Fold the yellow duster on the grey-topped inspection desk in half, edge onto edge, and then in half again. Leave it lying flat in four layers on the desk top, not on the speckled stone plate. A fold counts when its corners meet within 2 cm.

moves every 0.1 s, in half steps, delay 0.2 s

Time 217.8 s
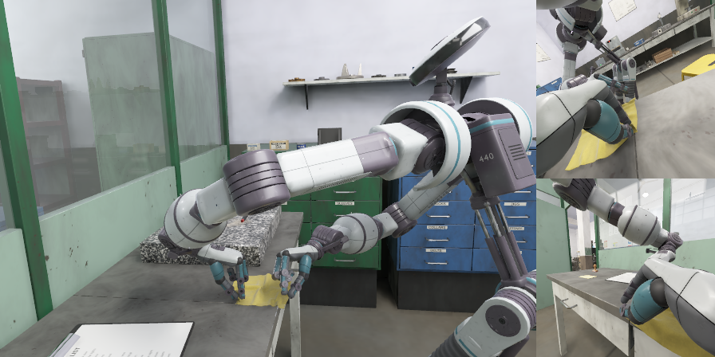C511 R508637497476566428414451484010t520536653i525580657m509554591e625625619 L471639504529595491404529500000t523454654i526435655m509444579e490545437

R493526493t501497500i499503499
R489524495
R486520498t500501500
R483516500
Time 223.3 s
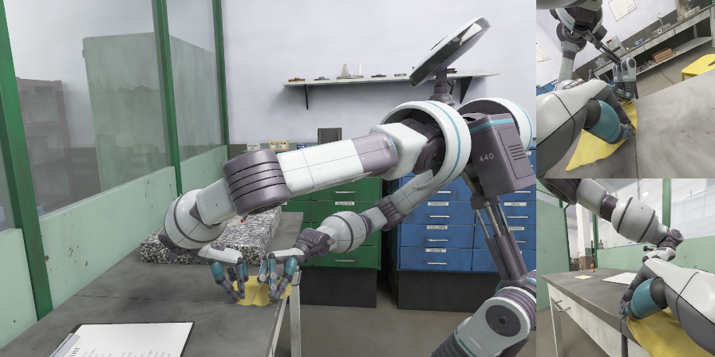C511 R497638498476565428414451484000t521548654i525562654m509554592e616619619 L471639504529595491404529500000t523454654i526435655m509444579e490545437

R506504501i502489496m500500496
R506502501t502518495m500500496
R506502501m500500496
R504502499m500500496
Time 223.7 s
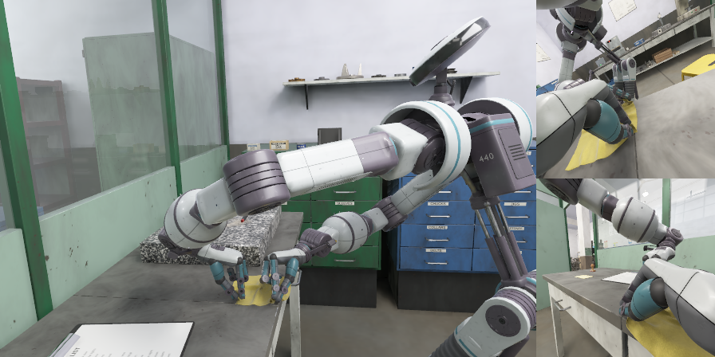C511 R499639498476565428414451484000t520547654i526560654m509554586e617620619 L471639504529595491404529500000t523454654i526435655m509444579e490545437

R504504499m500500496
R506502501m500501497
R504502502
R503502500m500502498
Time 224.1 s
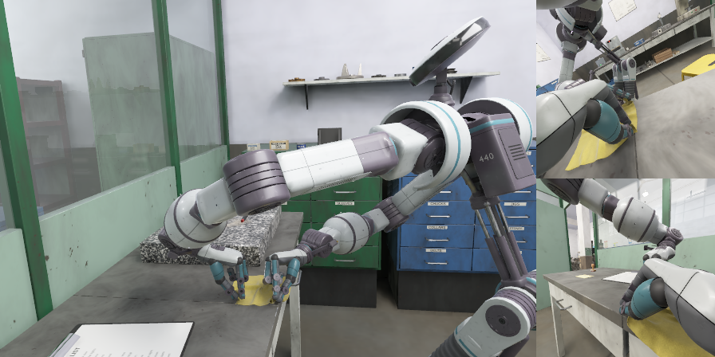C511 R500640498476565428414451484000t520548654i526562654m509554581e618620619 L471639504529595491404529500000t523454654i526435655m509444579e490545437

R503502500
hold
hold
hold
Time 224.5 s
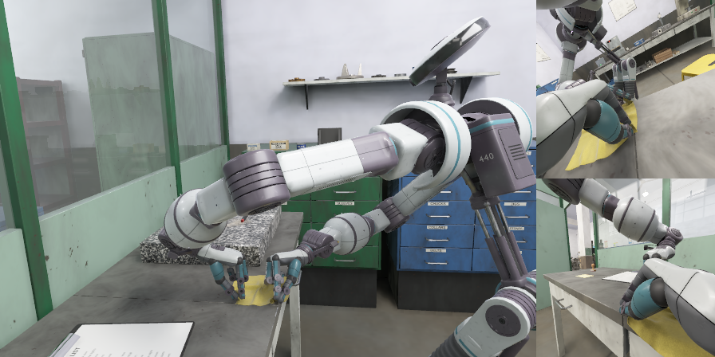C511 R500640498476565428414451484000t520548654i526562654m509556579e619621620 L471639504529595491404529500000t523454654i526435655m509444579e490545437

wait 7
Ri501492497
Ri500503501
hold
Ri501503501
Ri501503501
Ri501503501
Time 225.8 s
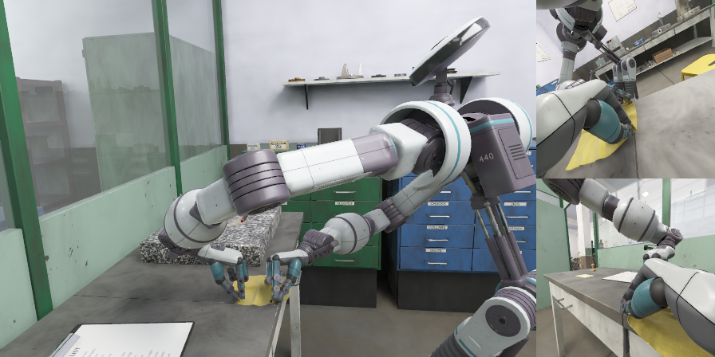C511 R500640498476565428414451484000t520553653i525568656m509556578e619621620 L471639504529595491404529500000t523454654i526435655m509444579e490545437

Ri501503501
Ri501503501
Ri502503501
Ri501503501
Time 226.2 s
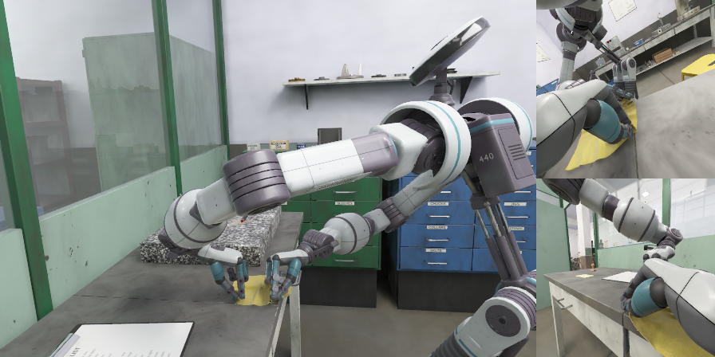C511 R500640498476565428414451484000t521560651i527576658m509556578e619621620 L471639504529595491404529500000t523454654i526435655m509444579e490545437

Ri502503501
Ri501503500
Ri501503501
Rt499487503i496491498m500499510
R504490502t499483504i496490497
